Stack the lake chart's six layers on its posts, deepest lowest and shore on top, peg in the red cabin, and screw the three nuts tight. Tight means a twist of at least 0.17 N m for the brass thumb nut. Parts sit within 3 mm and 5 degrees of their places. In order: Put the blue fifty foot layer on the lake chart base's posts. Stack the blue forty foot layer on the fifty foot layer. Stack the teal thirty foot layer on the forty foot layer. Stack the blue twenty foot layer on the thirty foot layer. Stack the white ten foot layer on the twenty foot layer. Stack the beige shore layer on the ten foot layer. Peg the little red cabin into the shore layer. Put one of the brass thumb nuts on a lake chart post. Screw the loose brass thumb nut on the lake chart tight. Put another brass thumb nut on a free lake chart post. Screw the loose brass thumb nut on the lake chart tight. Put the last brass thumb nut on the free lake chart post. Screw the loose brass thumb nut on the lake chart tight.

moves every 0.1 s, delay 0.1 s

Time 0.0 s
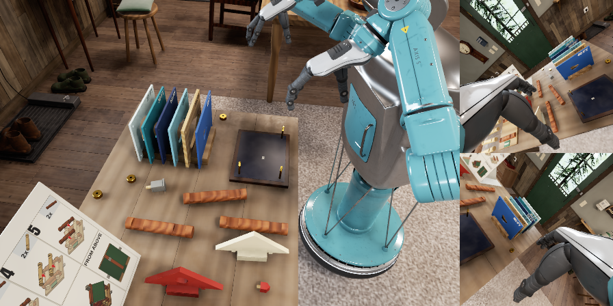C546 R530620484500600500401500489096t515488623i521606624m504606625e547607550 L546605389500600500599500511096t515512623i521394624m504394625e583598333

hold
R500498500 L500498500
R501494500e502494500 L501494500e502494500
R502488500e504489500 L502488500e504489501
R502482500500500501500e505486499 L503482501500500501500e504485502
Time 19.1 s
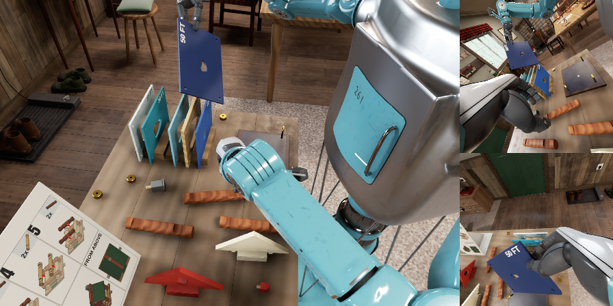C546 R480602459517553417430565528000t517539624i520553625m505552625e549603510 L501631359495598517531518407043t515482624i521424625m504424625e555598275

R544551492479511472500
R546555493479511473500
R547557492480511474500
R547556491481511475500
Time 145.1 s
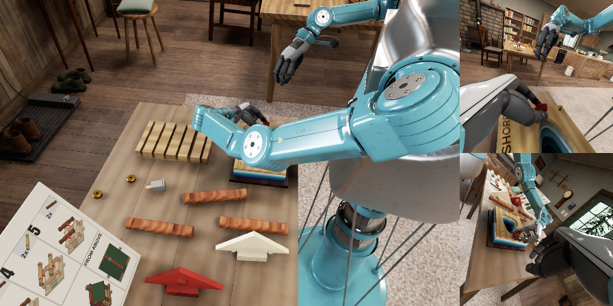C546 R545653482479596482427472437012t516533625i521560626m504560625e641605515 L528672447583556490487502401005t516468625i516441625m507455563e520624372

Lt500496499i501504499
L500502500t499500500i500501500e497498499
Lt500501500i500499500e497497499
Lt500502500i500498500
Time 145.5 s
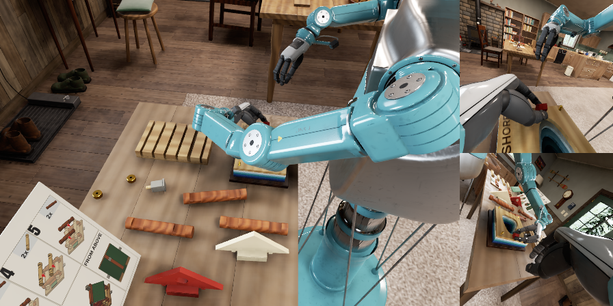C546 R546653482479596482427472437012t516533625i521560626m504560625e641605515 L528672447583556490487502401006t517468625i516440626m507455563e519624372

L500501499t499503500i500498500
Lt499504500i500498500
Lt498510500i500492500m500501504
Lt497510500
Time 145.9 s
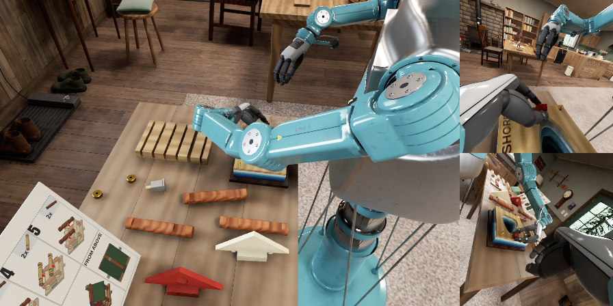C546 R546653482479596482427472437012t516533625i521560626m504560625e641605515 L528673447582556490487502401011t517472625i516437626m507455563e519624372

Lt497506500i499494500m500501508
Lt499501500
Lt500498500m499500506
Lm500500502
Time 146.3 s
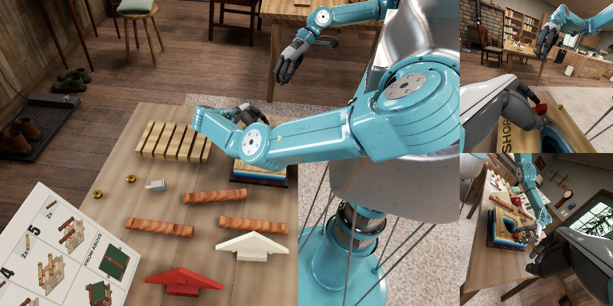C546 R546653482479596482427472437012t516533625i521560626m504560625e641605515 L528673447582556490487502401019t515477625i515431626m506456572e519624372

Lm500500502
Lm500500502
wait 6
L496490501t499504500i500496500
L491479501t499506500i500494500
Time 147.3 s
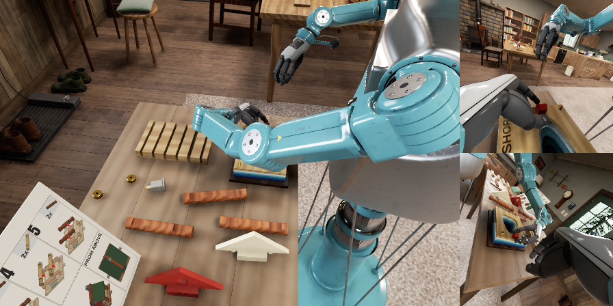C546 R546653482479596482427472437012t516533625i521560626m504560625e641605515 L528672447583556490487502401018t516476625i515431626m506457574e518623372

L492471500e487493489
L495467500
R500500500 L498468500
L500473500
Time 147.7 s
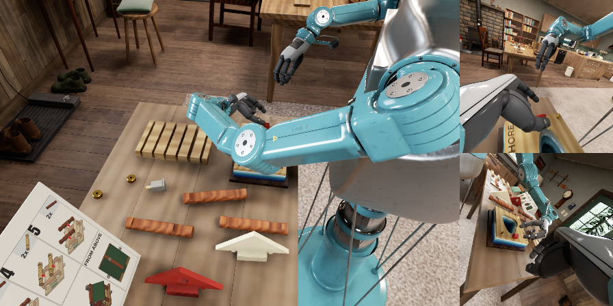C546 R545653482479596482427472437012t516533625i521560626m504560625e641605515 L525659447582556490487502401026t515482625i515425626m506456574e513621367

L500484500
hold
hold
hold
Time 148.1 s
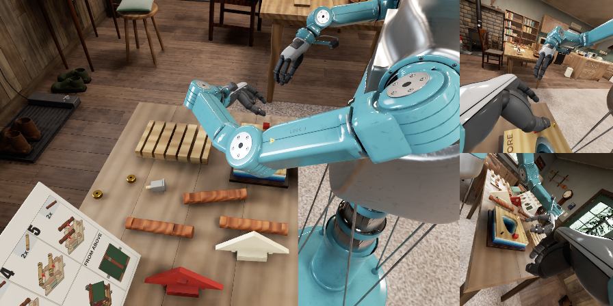C546 R545653482479596482427472437012t516533625i521560626m504560625e641605515 L525654447582556490487502401026t515482625i515425626m506456574e512620365

hold
Lt500503500i501495500m500500504
Lt500512501i502486501m499499520
Lt500523500i505477500m498472544
Lt501526498i506478499m500448546
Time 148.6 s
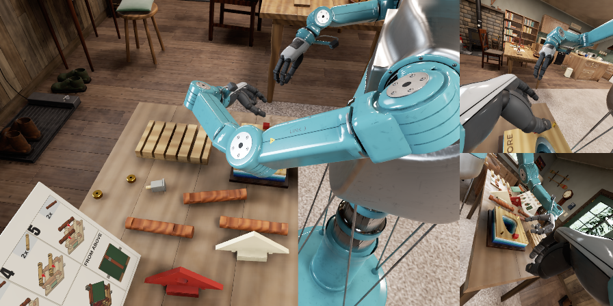C546 R545653482479596482427472437012t516533625i521560626m504560625e641605515 L525654447582556490487502401044t515492626i517412627m505455595e512620365

Lt501520497i506483498m501445531
Li505491498m502460510
Lm501480500
hold
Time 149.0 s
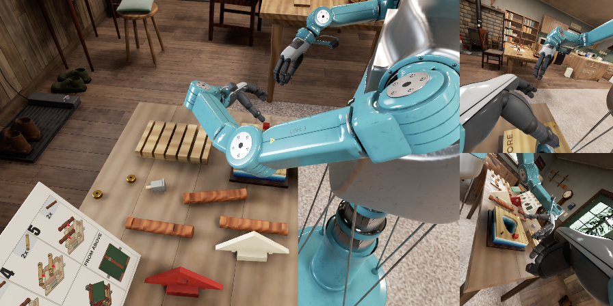C546 R545653482479596482427472437012t516533625i521560626m504560625e641605515 L525654447582556490487502401096t515512623i524395624m506396626e512620365

Li500499500
Lt500498501i500501501m500501500
R502499503 L490500495500496503500t500489501i500510501m500507500
R505497508500501500500 L474500486500490507500t500484501i500512501m500512500
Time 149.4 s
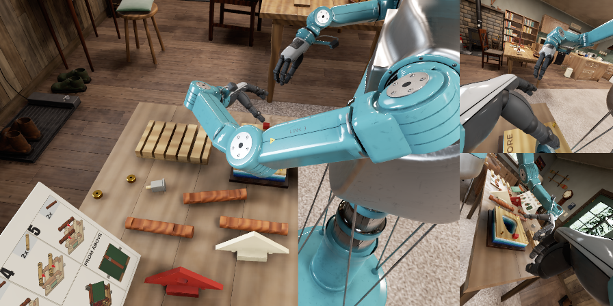C546 R546653482479596482427472437012t516533625i521560626m504560625e642604515 L523654446582557492489502401096t515510624i524397625m506396625e511620364

R508495513 L459500477499484512500t500488501i500512500m500512500
R510493517499501500500 L449501472498479516500t500492500i500510499m500512500
R512492520499501501500 L444500470497477517500t500497499i500512500m500512500e487492448
R514491523499502501500e515489497 L443499469496477517500t500499498i500513500m500512500e489488453
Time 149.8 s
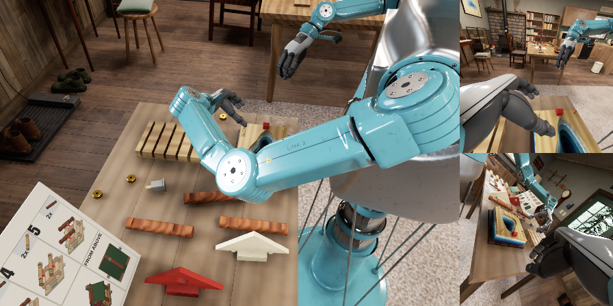C546 R551650490477596482426471439012t516533625i521560626m504560625e646597516 L499655435564576514522499402067t516496625i524415625m506414625e506619344

R515491524 L442498470495477517500t500493499i500512500m500512500e492486460
R516491525499502501500 L443498471494477516500t500489500i500505500m500505500
R516490526 L443499471492477516500t500489500i500504500m500505500
R516490526499501500500 L443499471490477515500t500497500i500502500
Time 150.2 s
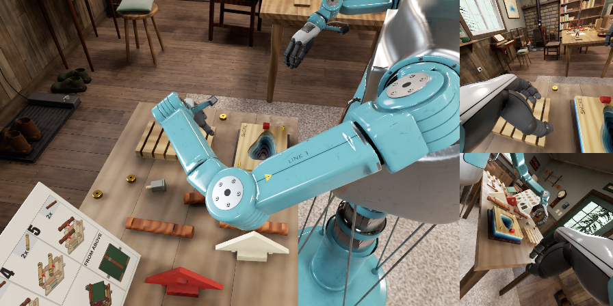C546 R557646500475595481425469441012t516533625i521560626m504560625e653598512 L476655424540589523550499414050t515487624i524423625m506421625e503613329

R515490526499502500500 L443501472489477514500t501486498i499510499m500510498
R515491526499502501500e509503493 L442503473488477514500t500497500i500501500m500501500
R515491524 L443509473487477513500t500491499i500503499m500504499
R514492522500501500500 L445517474486478511500t499503501i501495501m500496501
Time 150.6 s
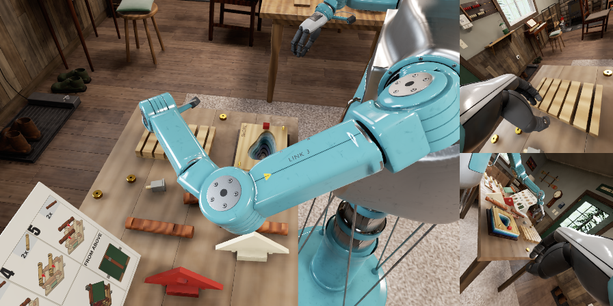C546 R564642511474594480425467443012t516533625i521560626m504560625e657600509 L449656412514598516577499436038t516480624i524427625m506426625e501608327

R511493519500502500500 L451526477487480509500
R509494516 L457531481488483507500i500497501
R508495513499501500500 L470532487491488505500
R506496510 L484530493495493503500
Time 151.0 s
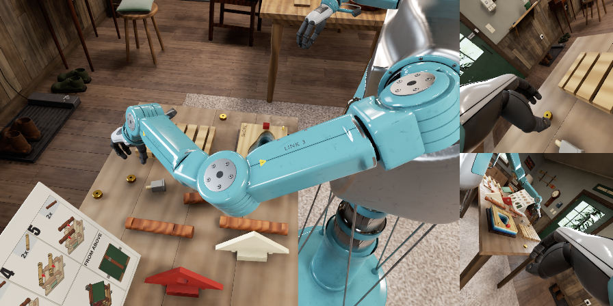C546 R568639518473594480424466445012t516533625i521560626m504560625e658601508 L430670403501600502591499458043t515482625i524424626m506424625e500609338

R503498505 L494522497497497502500
R501499502 L499511499499499501500
hold
hold
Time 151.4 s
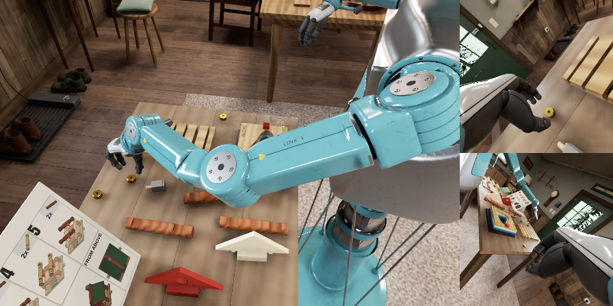C546 R569638519473594480423466445012t516533625i521560626m504560625e658601508 L429674402500600500592500460043t515482625i524424626m506424625e501611341

hold
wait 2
L497509501t500496500i500504500m500503500
L494518501t500495500i500503500m500501500
L495520501t501488498i500506499m500505499
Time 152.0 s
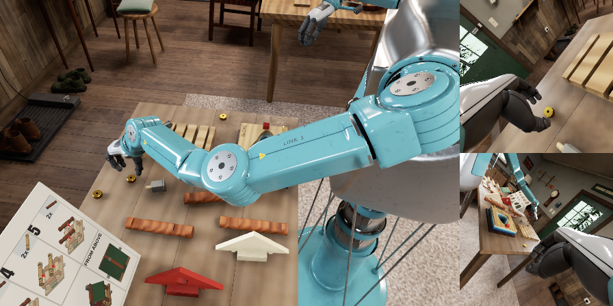C546 R569638519473594480423466445012t516533625i521560626m504560625e658601508 L428678402500600500592500460038t515480625i524427626m506426625e501612344

L497517501t500498500i500502500m500501500
L499515500t500501500i500500499m500502500
L500514500i500498500
L500509500i500499500
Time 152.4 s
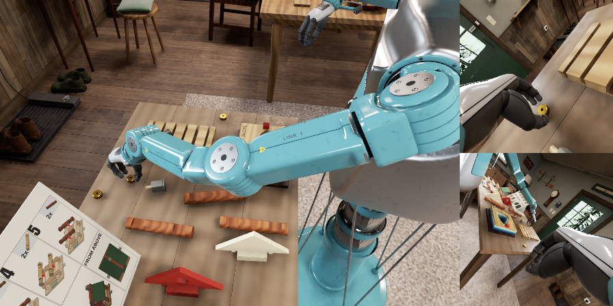C546 R569638519473594480423466445012t516533625i521560626m504560625e658601508 L427685402500600500592500460034t515477624i524428625m506428625e502613349

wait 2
Lt500497500i500502500m500502500
Lt500495500i500505500m500504500
Lt500495500m500504500
Lt500495500i500505500m500504500
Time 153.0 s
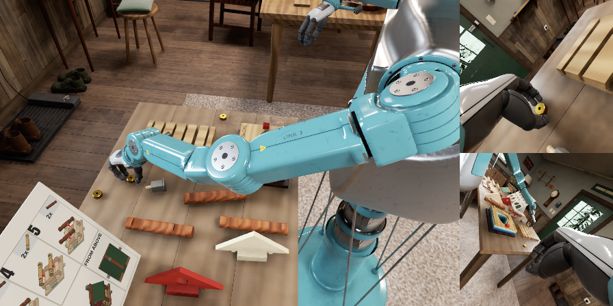C546 R569638519473594480423466445012t516533625i521560626m504560625e658601508 L427685403500600500592500460028t515474624i524432625m506431625e503613350

Lt500496500i500505500m500504500
Lt500496500i500505500m500504500
Lt500495500i500505500m500504500
Lt499500500i500501500m500504500
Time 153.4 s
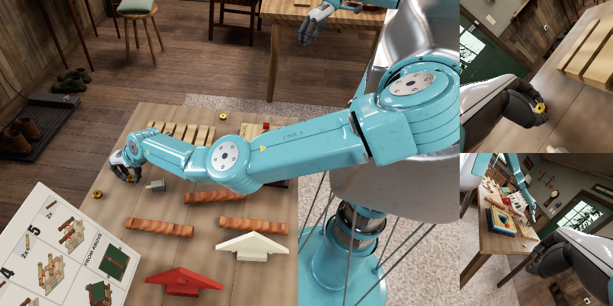C546 R569638519473594480423466445012t516533625i521560626m504560625e658601508 L427685403500600500592500460020t515471625i524436626m506436625e503613350

Lm500504501
Lm500504500
Lt500497500i500502500m500500499
Lt501490498i499505499m500502498
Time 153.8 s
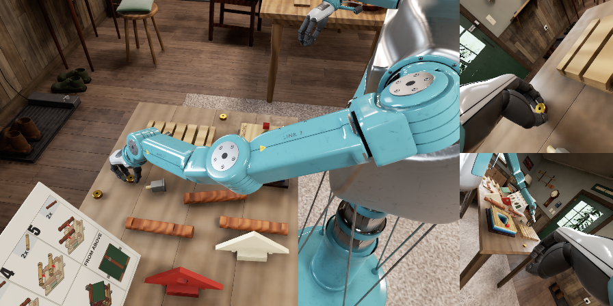C546 R569638519473594480423466445012t516533625i521560626m504560625e658601508 L427685403500600500592500460019t515472625i524437626m506438625e503613350

Lt501484496i499507498m500504498
Lt502483495i499508498m500506498
Lt502484495i499509497m500507497
Lt502484495
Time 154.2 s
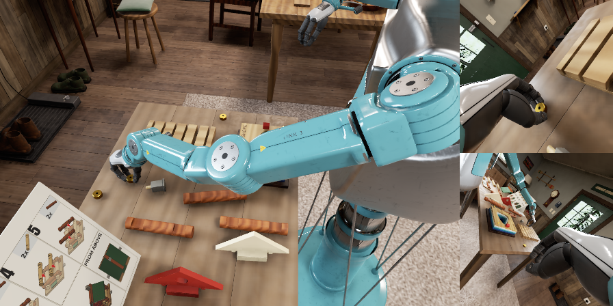C546 R569638519473594480423466445012t516533625i521560626m504560625e658601508 L427685403500600500592500460016t515469624i524437626m506438625e503613350

Li498510497m500507497
Lt502484495
Lt502483495
hold
L500498500
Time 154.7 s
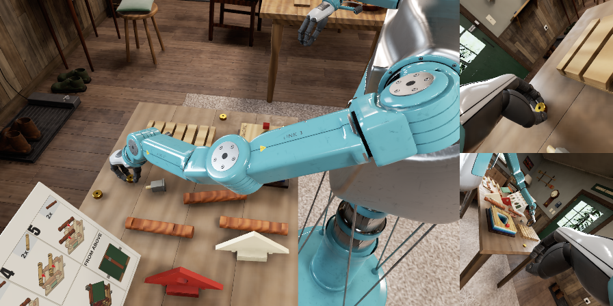C546 R569638519473594480423466445012t516533625i521560626m504560625e658601508 L427685403500600500592500460016t515469624i524437626m507439625e503613350

L500485500
L501470500e493490480
L508458500e492488469
L519454499e494489464
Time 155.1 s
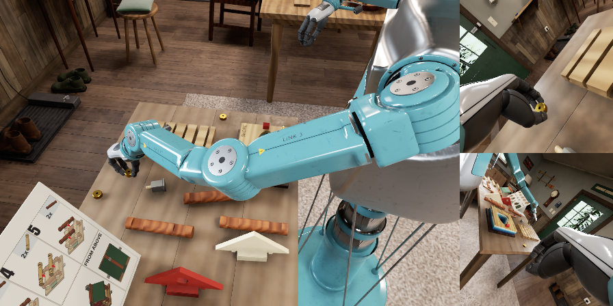C546 R569638519473594480423466445012t516533625i521560626m504560625e658601508 L428674403500600500592500460016t515469624i524437626m507439625e500610342

L533460498
L544468498
L549475497
L547478497
